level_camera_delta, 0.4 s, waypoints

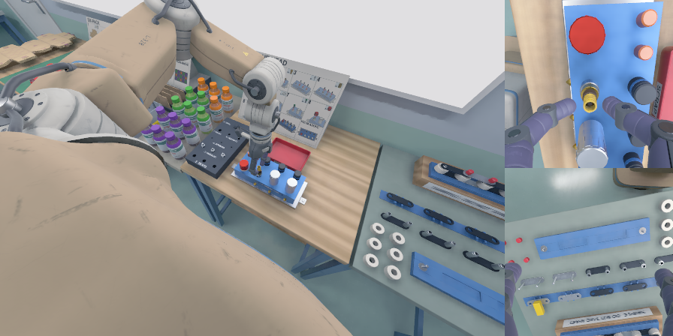R 613 299 -61, 0 100 0, -72 0 70, 126, tips 0 -74 146, 0 74 147. L 22 508 357, 0 100 0, 52 0 86, 25, tips 0 21 146, 0 -20 147. Base. Head 44 55. Camera 574, 0 82 57, 100 0 0

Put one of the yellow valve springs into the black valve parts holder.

R500500500500500500500 L500500501500500500491t500493500i500505500
